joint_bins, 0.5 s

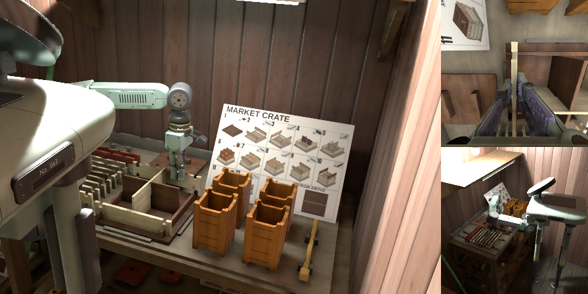R joints -36 111 78 113 66 92 19, 613 -178 104, 0 0 -100, -99 15 0, 8. Torso joints 602. Base. Camera -379 -470 663, 90 15 -41, 19 -98 6

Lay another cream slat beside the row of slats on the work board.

129 138 114 112 114 143 135 1 128 128 128 128
